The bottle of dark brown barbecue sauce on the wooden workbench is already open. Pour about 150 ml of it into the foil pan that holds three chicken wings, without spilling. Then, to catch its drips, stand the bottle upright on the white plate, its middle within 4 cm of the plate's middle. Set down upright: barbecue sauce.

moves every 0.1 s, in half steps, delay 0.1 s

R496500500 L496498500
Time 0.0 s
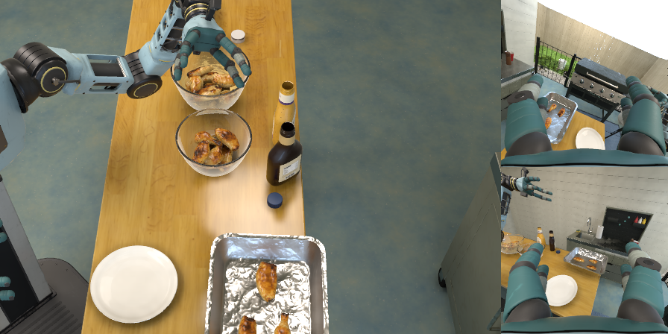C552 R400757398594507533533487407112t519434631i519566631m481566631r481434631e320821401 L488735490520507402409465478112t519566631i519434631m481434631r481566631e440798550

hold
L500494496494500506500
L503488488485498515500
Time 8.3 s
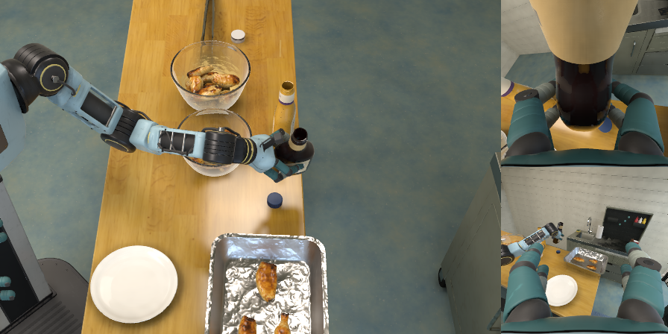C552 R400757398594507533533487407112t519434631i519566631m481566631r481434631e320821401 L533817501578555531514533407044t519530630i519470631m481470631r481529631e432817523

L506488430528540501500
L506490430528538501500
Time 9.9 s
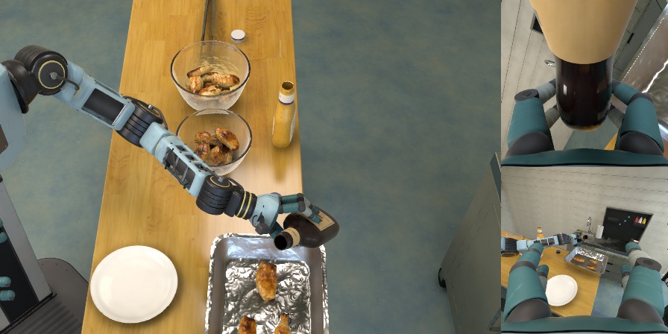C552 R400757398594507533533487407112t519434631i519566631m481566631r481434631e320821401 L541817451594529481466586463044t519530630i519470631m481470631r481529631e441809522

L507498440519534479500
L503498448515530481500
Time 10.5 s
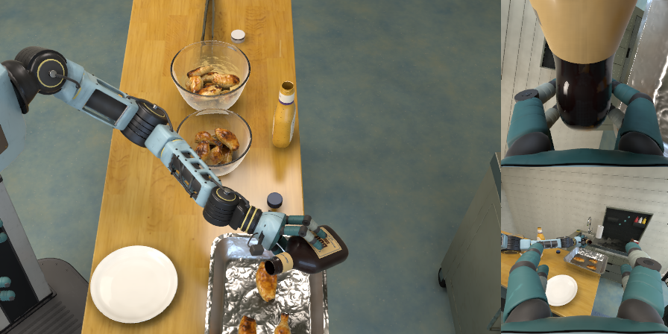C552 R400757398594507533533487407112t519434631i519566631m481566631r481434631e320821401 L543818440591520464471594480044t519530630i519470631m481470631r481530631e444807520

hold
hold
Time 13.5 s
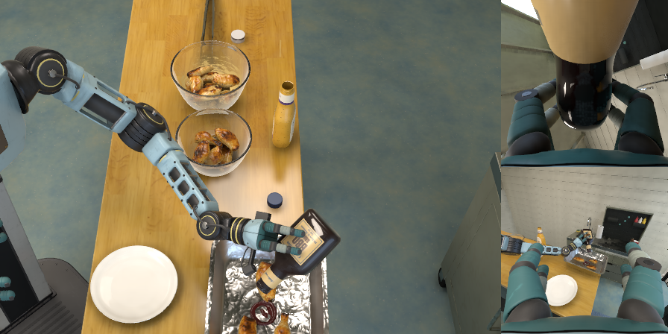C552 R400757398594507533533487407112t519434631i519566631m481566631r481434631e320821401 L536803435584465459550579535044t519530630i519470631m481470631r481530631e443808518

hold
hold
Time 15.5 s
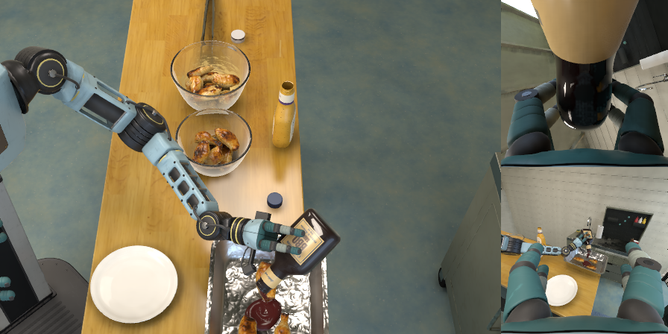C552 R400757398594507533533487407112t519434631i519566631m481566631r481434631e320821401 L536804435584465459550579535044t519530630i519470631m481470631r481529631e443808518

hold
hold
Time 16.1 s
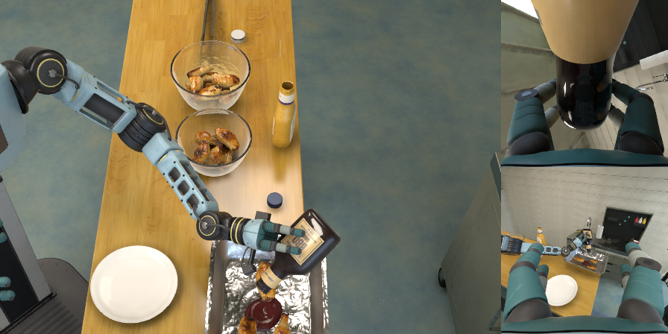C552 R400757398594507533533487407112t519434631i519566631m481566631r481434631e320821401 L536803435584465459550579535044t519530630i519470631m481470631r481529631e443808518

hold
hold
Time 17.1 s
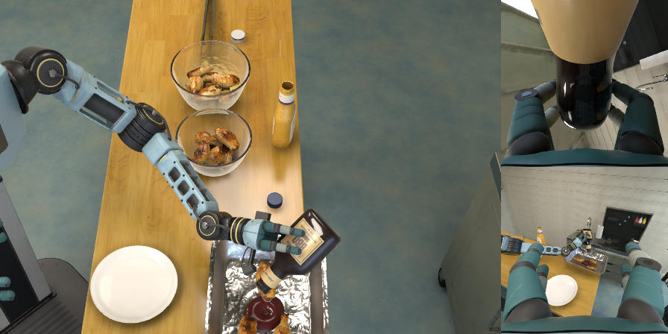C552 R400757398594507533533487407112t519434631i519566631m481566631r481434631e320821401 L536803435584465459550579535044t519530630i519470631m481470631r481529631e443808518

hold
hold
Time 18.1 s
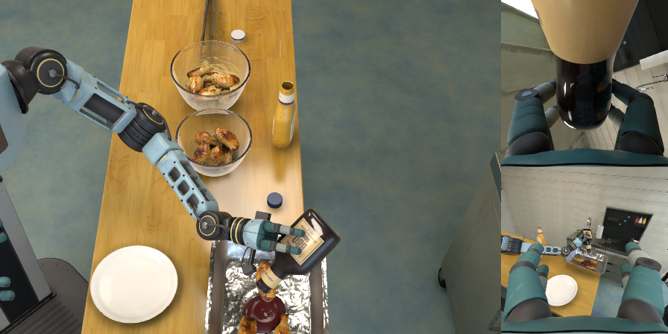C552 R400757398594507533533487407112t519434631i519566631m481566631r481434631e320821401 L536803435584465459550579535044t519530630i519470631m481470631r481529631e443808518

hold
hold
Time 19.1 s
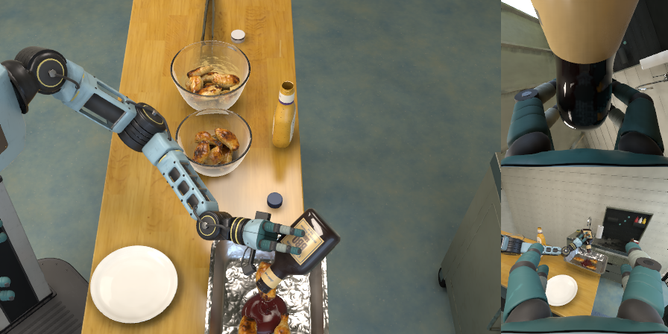C552 R400757398594507533533487407112t519434631i519566631m481566631r481434631e320821401 L536803435584465459550579535044t519530630i519470631m481470631r481529631e443808518

hold
hold
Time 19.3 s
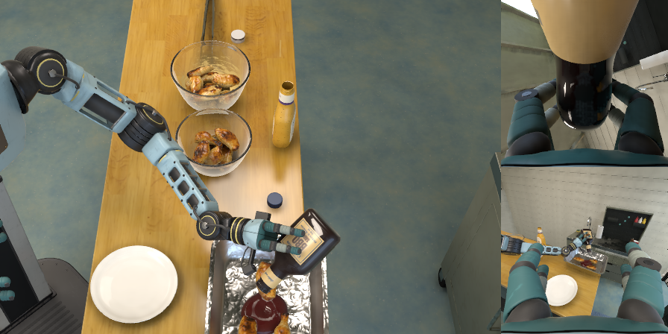C552 R400757398594507533533487407112t519434631i519566631m481566631r481434631e320821401 L536803435584465459550579535044t519530630i519470631m481470631r481529631e443808518

hold
hold
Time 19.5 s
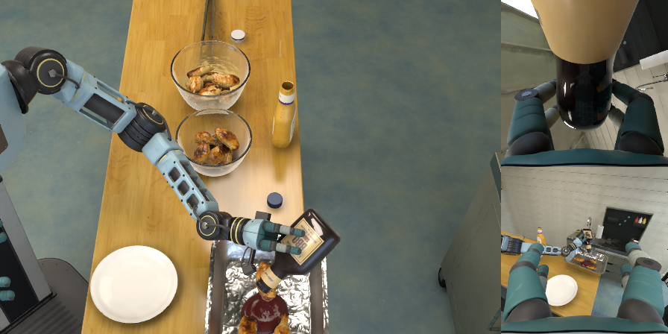C552 R400757398594507533533487407112t519434631i519566631m481566631r481434631e320821401 L536803435584465459550579535044t519530630i519470631m481470631r481529631e443808518

hold
hold
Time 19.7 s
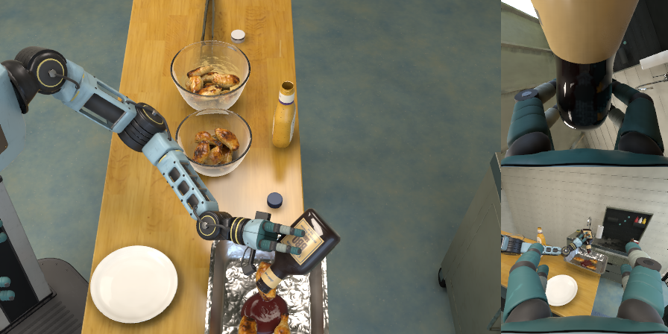C552 R400757398594507533533487407112t519434631i519566631m481566631r481434631e320821401 L536803435584465459550579535044t519530630i519470631m481470631r481529631e443808518

hold
hold
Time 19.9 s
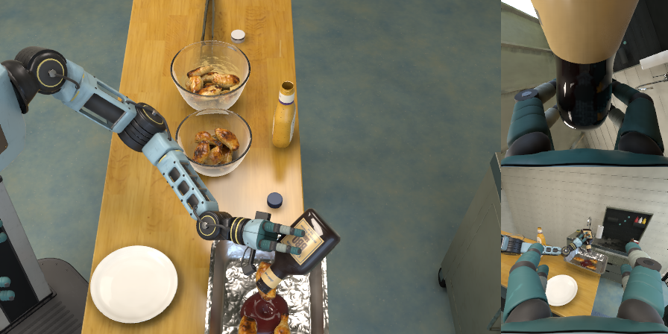C552 R400757398594507533533487407112t519434631i519566631m481566631r481434631e320821401 L536803435584465459550579535044t519530630i519470631m481470631r481529631e443808518

hold
hold
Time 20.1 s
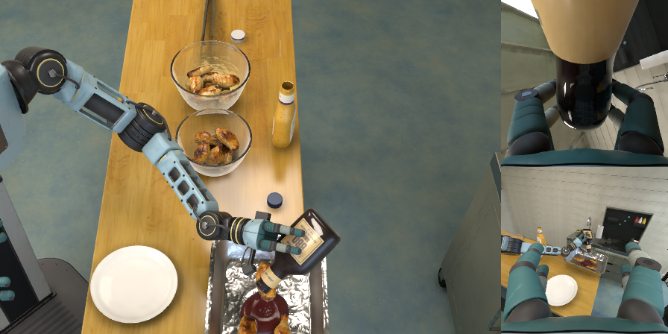C552 R400757398594507533533487407112t519434631i519566631m481566631r481434631e320821401 L536803435584465459550579535044t519530630i519470631m481470631r481529631e443808518

hold
hold
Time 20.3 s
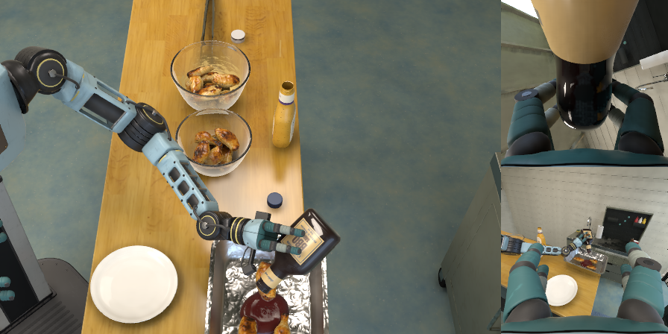C552 R400757398594507533533487407112t519434631i519566631m481566631r481434631e320821401 L536803435584465459550579535044t519530630i519470631m481470631r481529631e443808518

hold
hold
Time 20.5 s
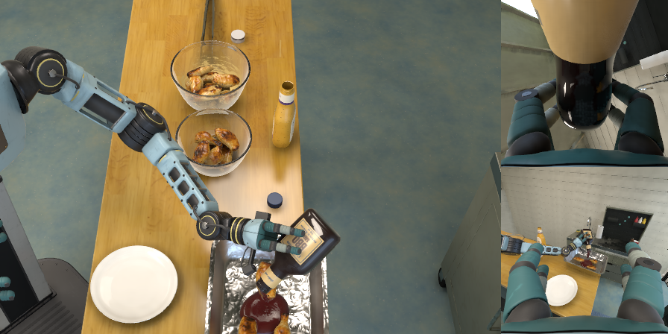C552 R400757398594507533533487407112t519434631i519566631m481566631r481434631e320821401 L536803435584465459550579535044t519530630i519470631m481470631r481529631e443808518

hold
hold
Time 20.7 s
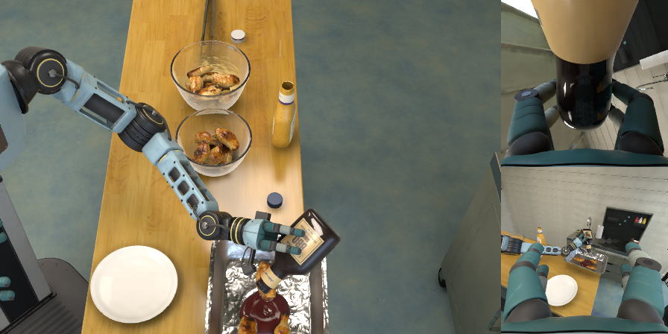C552 R400757398594507533533487407112t519434631i519566631m481566631r481434631e320821401 L536803435584465459550579535044t519530630i519470631m481470631r481529631e443808518

hold
hold
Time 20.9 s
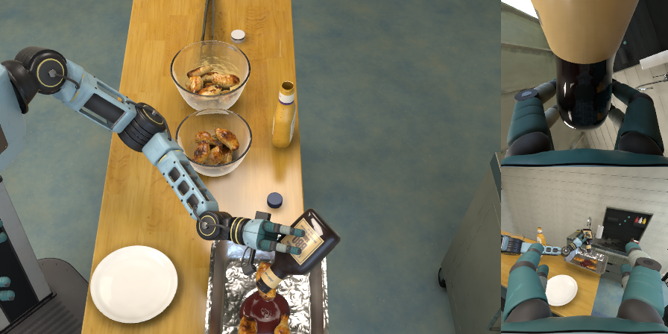C552 R400757398594507533533487407112t519434631i519566631m481566631r481434631e320821401 L536803435584465459550579535044t519530630i519470631m481470631r481529631e443808518

hold
hold
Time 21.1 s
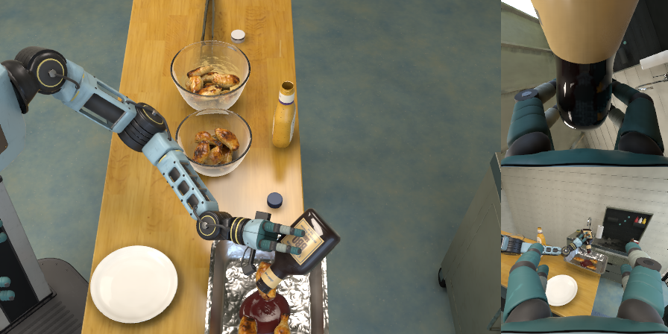C552 R400757398594507533533487407112t519434631i519566631m481566631r481434631e320821401 L536803435584465459550579535044t519530630i519470631m481470631r481529631e443808518

hold
hold
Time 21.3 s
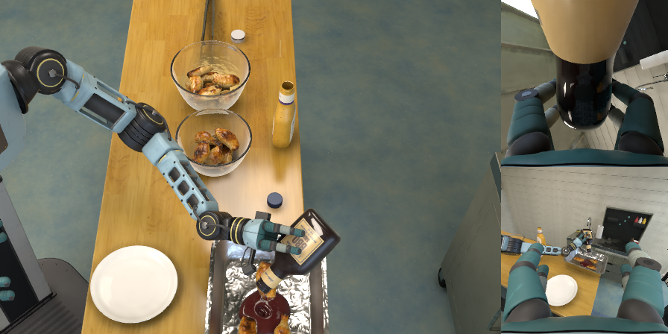C552 R400757398594507533533487407112t519434631i519566631m481566631r481434631e320821401 L536803435584465459550579535044t519530630i519470631m481470631r481529631e443808518

hold
hold
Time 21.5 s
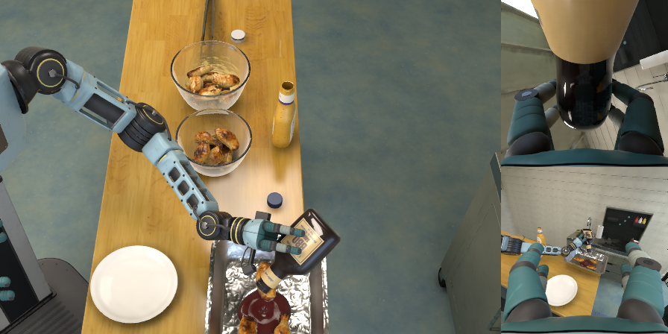C552 R400757398594507533533487407112t519434631i519566631m481566631r481434631e320821401 L536803435584465459550579535044t519530630i519470631m481470631r481529631e443808518

hold
hold
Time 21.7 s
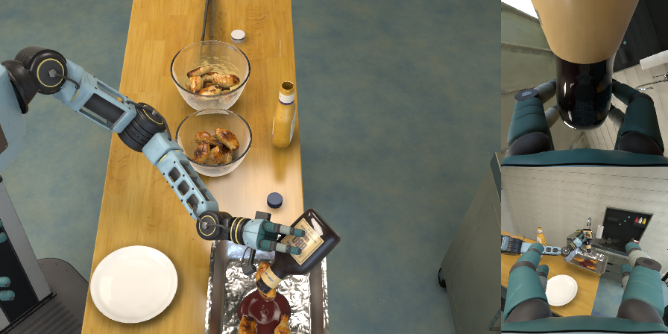C552 R400757398594507533533487407112t519434631i519566631m481566631r481434631e320821401 L536803435584465459550579535044t519530630i519470631m481470631r481529631e443808518

hold
hold
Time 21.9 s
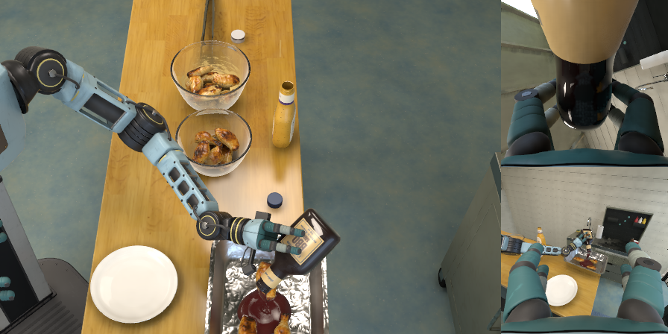C552 R400757398594507533533487407112t519434631i519566631m481566631r481434631e320821401 L536803435584465459550579535044t519530630i519470631m481470631r481529631e443808518

hold
hold
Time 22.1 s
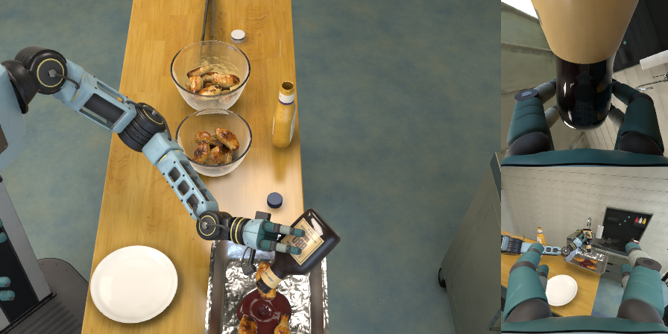C552 R400757398594507533533487407112t519434631i519566631m481566631r481434631e320821401 L536803435584465459550579535044t519530630i519470631m481470631r481529631e443808518

hold
L498496500498500502500
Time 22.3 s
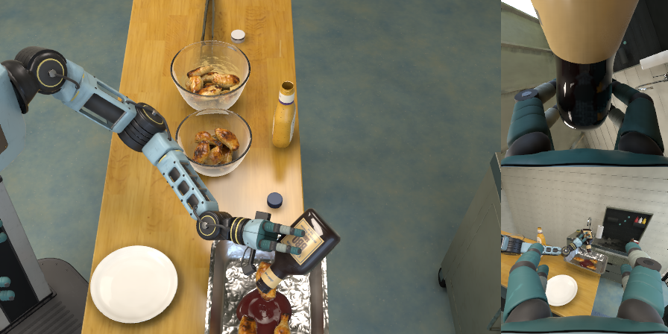C552 R400757398594507533533487407112t519434631i519566631m481566631r481434631e320821401 L536803435584465459550579535044t519530630i519470631m481470631r481529631e443808518

L504506506493500510500
L513518511485500521500
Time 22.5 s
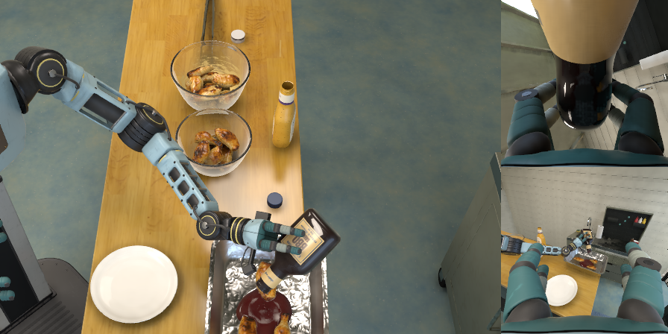C552 R400757398594507533533487407112t519434631i519566631m481566631r481434631e320821401 L536804435585466459549581534044t519530630i519470631m481470631r481529631e443808518

L519528515478500531500
L519534517474500535500
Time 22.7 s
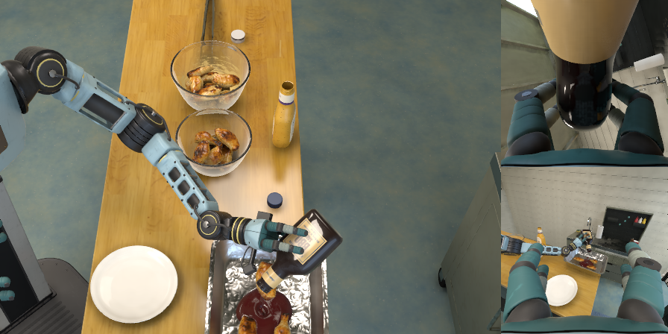C552 R400757398594507533533487407112t519434631i519566631m481566631r481434631e320821401 L538806437587471461542586529044t519530630i519470631m481470631r481529631e442809517

L517536515472500540500
L517536515472500540500e496504496
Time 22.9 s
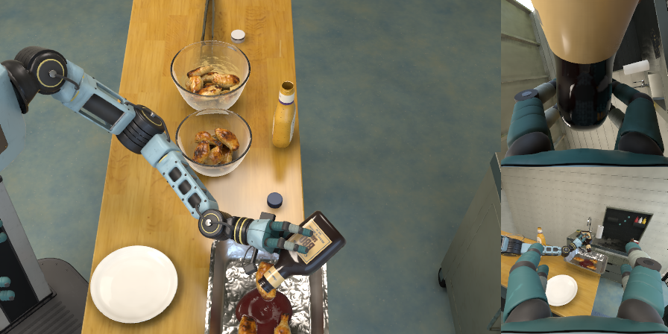C552 R400757398594507533533487407112t519434631i519566631m481566631r481434631e320821401 L540810438590478463532592522044t519530630i519470631m481470631r481529631e442810517

L513532513472500540500
L511528511472500540500
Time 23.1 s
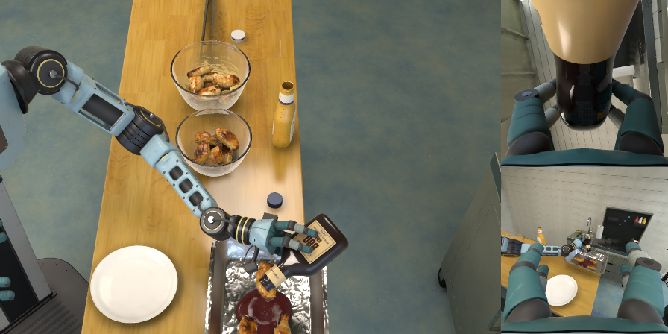C552 R400757398594507533533487407112t519434631i519566631m481566631r481434631e320821401 L541813439592485465521597514044t519530630i519470631m481470631r481529631e441810517

L506520508472500540500
L504512506472500540500
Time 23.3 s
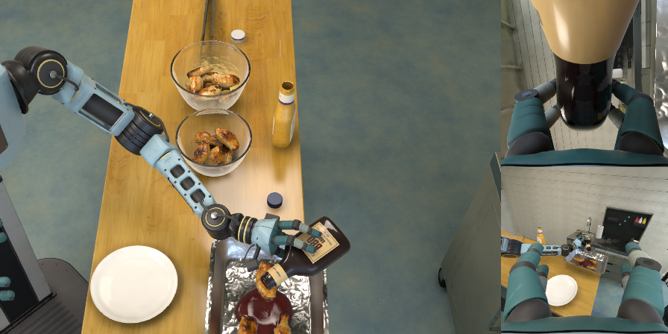C552 R400757398594507533533487407112t519434631i519566631m481566631r481434631e320821401 L543816440594494465509599506044t519530630i519470631m481470631r481529631e441810517

L502504504472500540500
L498500502472500540500
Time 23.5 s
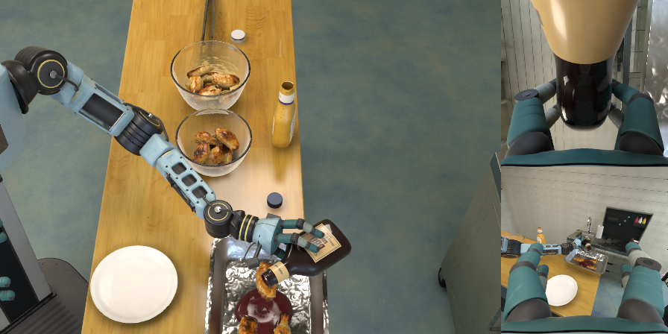C552 R400757398594507533533487407112t519434631i519566631m481566631r481434631e320821401 L543817440594502466497600498044t519530630i519470631m481470631r481529631e441810517

L494496500472502540500
L488494497472502540500e517484513
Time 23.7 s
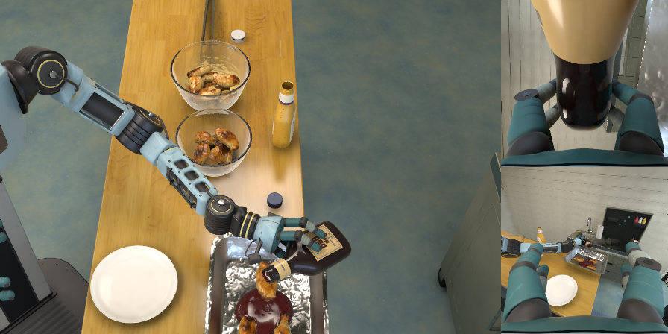C552 R400757398594507533533487407112t519434631i519566631m481566631r481434631e320821401 L543817440593510465486598490044t519530630i519470631m481470631r481529631e441810518

L480494497472500540500e515484517
L470492496472500540500
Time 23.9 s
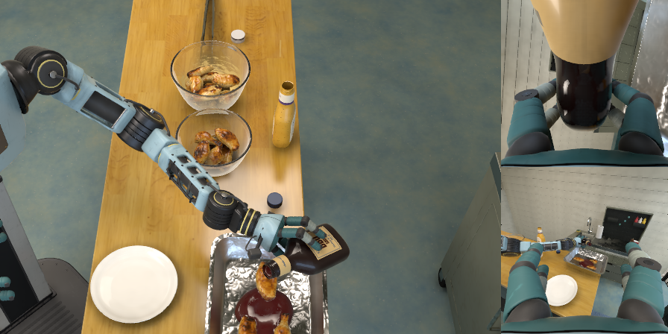C552 R400757398594507533533487407112t519434631i519566631m481566631r481434631e320821401 L542817440591518464474595481044t519530630i519470631m481470631r481529631e443808520

L450490495474506539500
L428488496474510539500
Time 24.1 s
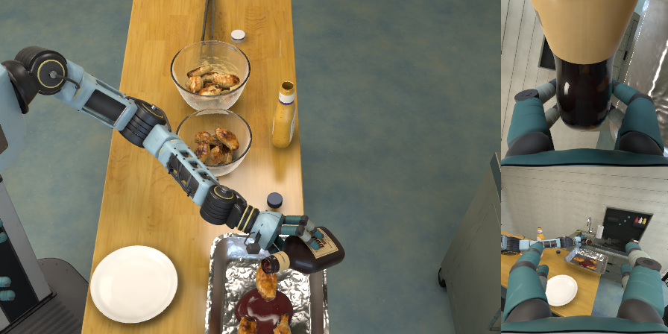C552 R400757398594507533534487407112t519434631i519566631m481566631r481434631e320821401 L539817440589526461463589474044t519530630i519470631m481470631r481529631e443808522

L404484497476516537500
L386484498476518537500
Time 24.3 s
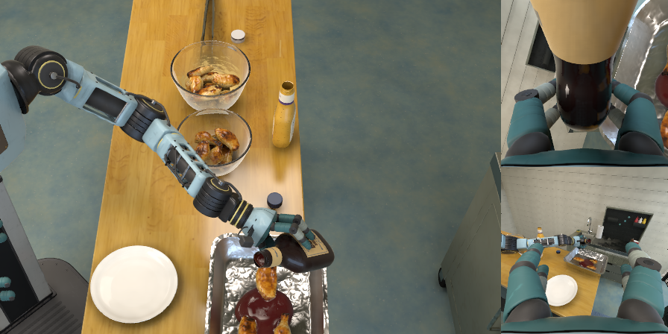C552 R400757398594507533534487407112t519434631i519566631m481566631r481434631e320821401 L531816439584532456452582469044t519530630i519470631m481470631r481529631e442807527

L374484497478518537500e485490567
L370486497478518539500
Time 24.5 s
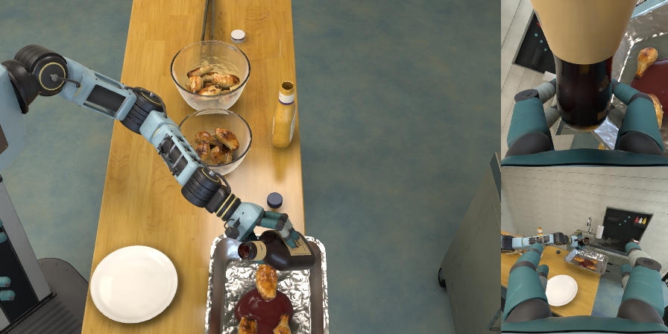C552 R400757398594507533534487407112t519434631i519566631m481566631r481434631e320821401 L521815439577538449442574467044t519530630i519470631m481470631r481530631e441807533

L368486497480520539500
L366490497482520539500
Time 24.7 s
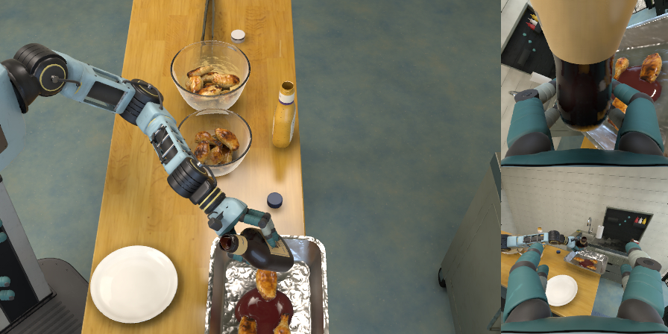C552 R400757398594507533534487407112t519434631i519566631m481566631r481434631e320821401 L509815439569543443432565466044t519530630i519470631m481470631r481529631e440806538

L364492497482520539500
L362496497484520541500
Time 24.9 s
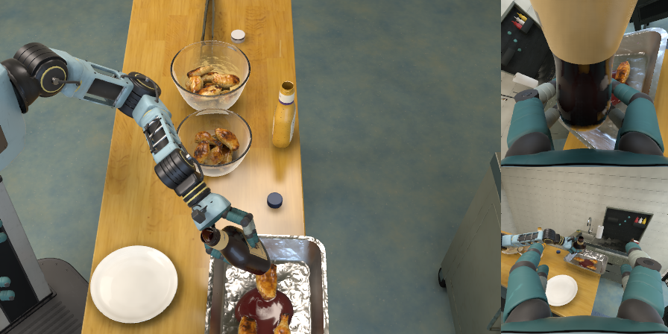C552 R400757398594507533534487407112t519434631i519566631m481566631r481434631e320821401 L498814438561548436423554467044t519530630i519470631m481470631r481529631e437806543

L362500497484520541500
L362504499486520541500e476496537
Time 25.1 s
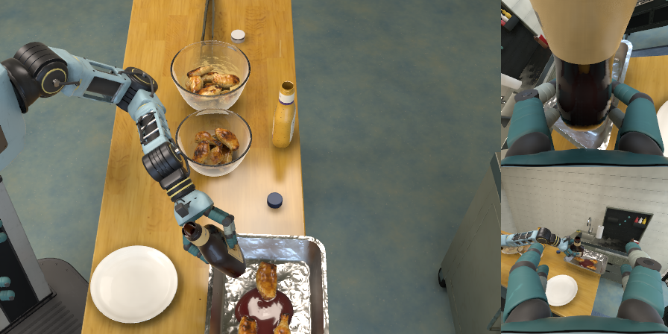C552 R400757398594507533534487407112t519434631i519566631m481566631r481434631e320821401 L486814438551552431415543470044t519530630i519470631m481470631r481529631e435805547

L364510499486520541500e472498536
L366516499488520539500e470500532
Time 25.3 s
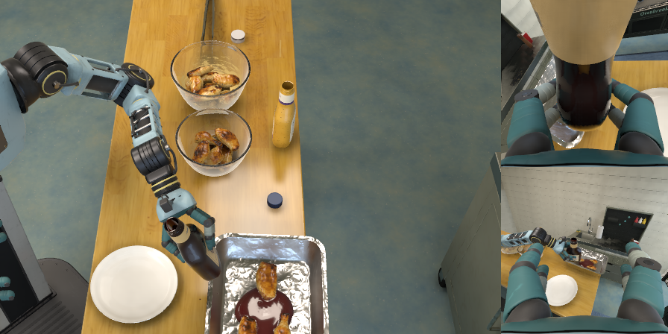C552 R400757398594507533534487407112t519434631i519566631m481566631r481434631e320821401 L474815438540554426409531473044t519530630i519470631m481470631r481529631e433805550

L368526499490518539500e465504528
L372538499492518538500
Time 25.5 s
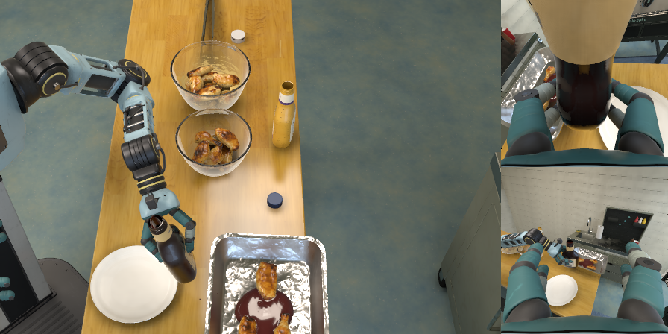C552 R400757398594507533534487407112t519434631i519566631m481566631r481434631e320821401 L463817438530556422405520478044t519530630i519470631m481470631r481529631e430806553

L386556498494518536500
L404570499494518532500
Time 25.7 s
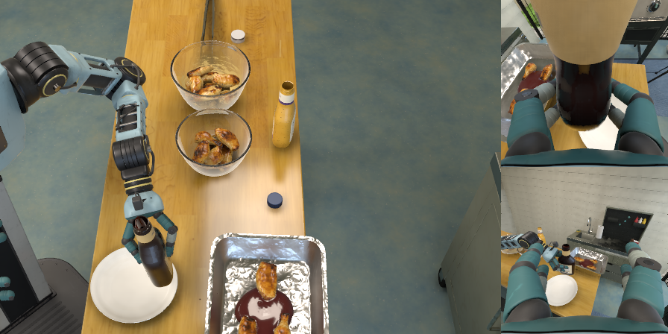C552 R400757398594507533534487407112t519434631i519566631m481566631r481434631e320821401 L452821437519557420402509483044t519530630i519470631m481470631r481529631e426806555

L434574499
L460570502499506510500
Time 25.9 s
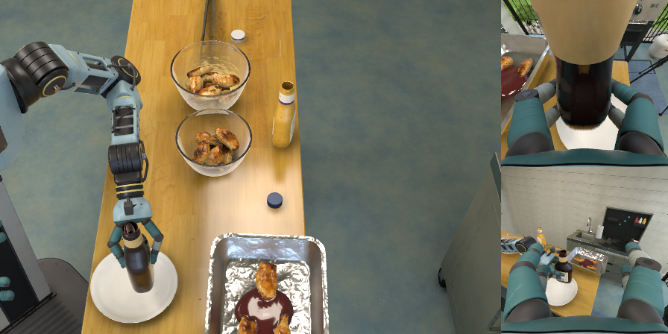C552 R400757398594507533534487407112t519434631i519566631m481566631r481434631e320821401 L445828437511557419401501487044t519530630i519470631m481470631r481529631e423807556

L478558503
L488546503
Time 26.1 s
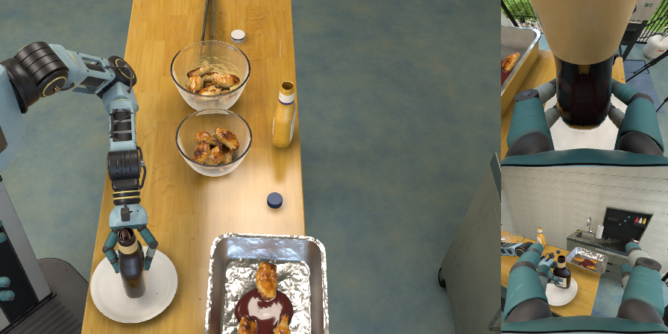C552 R400757398594507533533487407112t519434631i519566631m481566631r481434631e320821401 L443834437510557418401500488044t519530630i519470631m481470631r481529631e421808557

L494534502
L496526502
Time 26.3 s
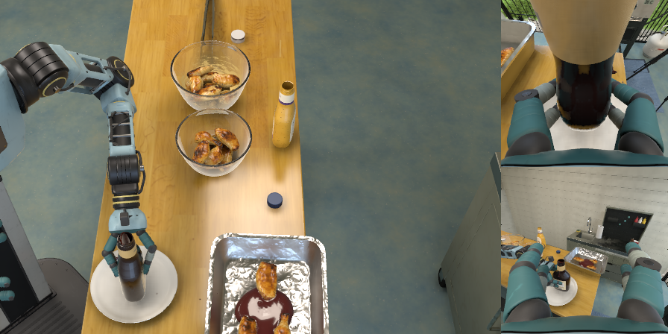C552 R400757398594507533533487407112t519434631i519566631m481566631r481434631e320821401 L443837437510557418401500488044t519530630i519470631m481470631r481529631e420809557

L498516502
hold
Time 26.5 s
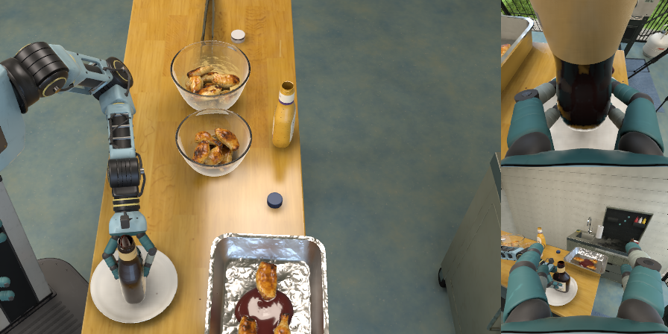C552 R400757398594507533533487407112t519434631i519566631m481566631r481434631e320821401 L443839437510557418401500488044t519530630i519470631m481470631r481529631e419809557

hold
hold
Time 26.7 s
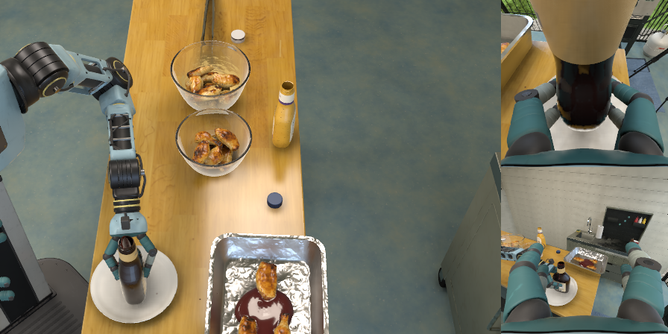C552 R400757398594507533533487407112t519434631i519566631m481566631r481434631e320821401 L443839437510557419401500488044t519530630i519470631m481470631r481529631e419809557

hold
hold
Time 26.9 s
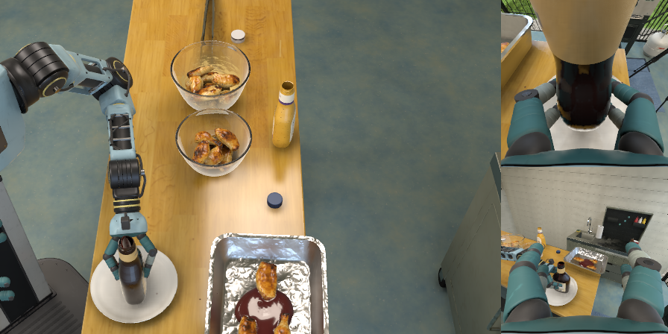C552 R400757398594507533533487407112t519434631i519566631m481566631r481434631e320821401 L443839437510557419401500488044t519530630i519470631m481470631r481529631e419809557

hold
L498498502
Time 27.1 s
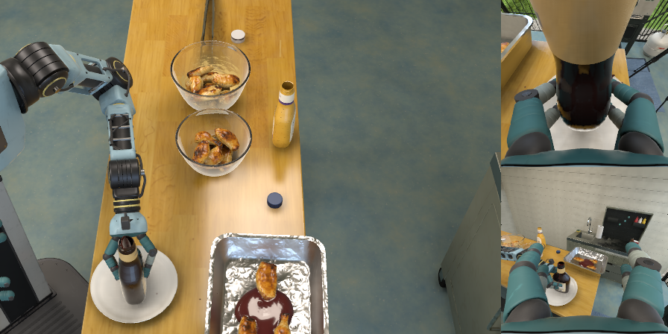C552 R400757398594507533533487407112t519434631i519566631m481566631r481434631e320821401 L443839437510557419401500488044t519530630i519470631m481470631r481529631e419809557

hold
hold
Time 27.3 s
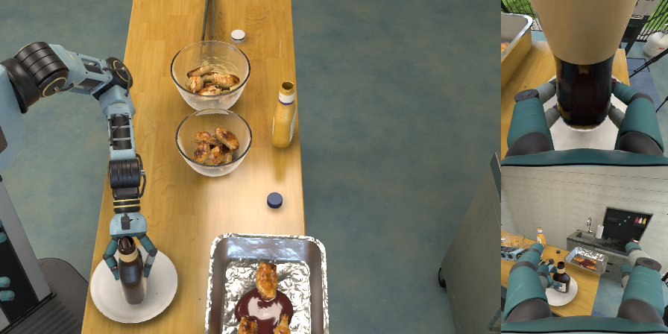C552 R400757398594507533533487407112t519434631i519566631m481566631r481434631e320821401 L443839437510557419401500488044t519530630i519470631m481470631r481529631e419809557

hold
hold
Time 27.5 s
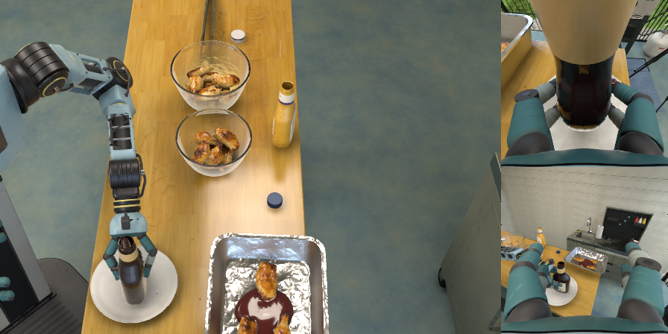C552 R400757398594507533533487407112t519434631i519566631m481566631r481434631e320821401 L443840438510557419401500488044t519530630i519470631m481470631r481529631e419809557

hold
Lt500473491i500541482m500541482
